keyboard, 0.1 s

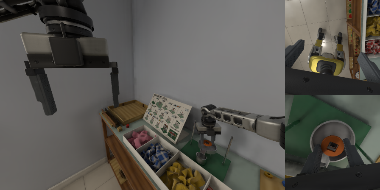R 392 444 465, 14 99 -2, 96 -14 -24, 44. L -119 78 184, 0 100 0, 96 0 29, 110. Base. Camera 1393, 0 30 95, 100 0 0

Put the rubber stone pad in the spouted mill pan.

R> f2 w1 x10
